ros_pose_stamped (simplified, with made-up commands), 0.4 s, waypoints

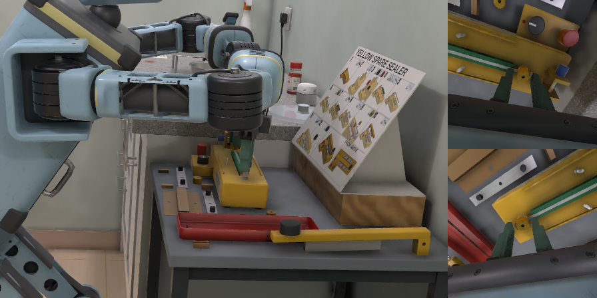R 461 -81 94, -1 0 -100, 29 96 -1, 30. L 463 129 93, 0 0 -100, -8 100 0, 30. Base. Camera 217 -1636 536, 12 96 -25, 99 -10 9
right_pose: {position: {x: 0.4611, y: -0.0812, z: 0.0937}, orientation: {x: -0.145, y: -0.989, z: 0.003, w: 0.002}}
right_gripper: {position: 0.0297}
left_pose: {position: {x: 0.4628, y: 0.1285, z: 0.0934}, orientation: {x: -0.041, y: 0.999, z: 0.001, w: 0.002}}
left_gripper: {position: 0.0297}
base: {forward: 0.0000, left: 0.0000, turn_left: 0.000}

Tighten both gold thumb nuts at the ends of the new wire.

right_pose: {position: {x: 0.4602, y: -0.0809, z: 0.0936}, orientation: {x: 0.314, y: -0.949, z: 0.002, w: 0.001}}
left_pose: {position: {x: 0.4624, y: 0.1286, z: 0.0931}, orientation: {x: -0.485, y: 0.875, z: -0.001, w: 0.002}}
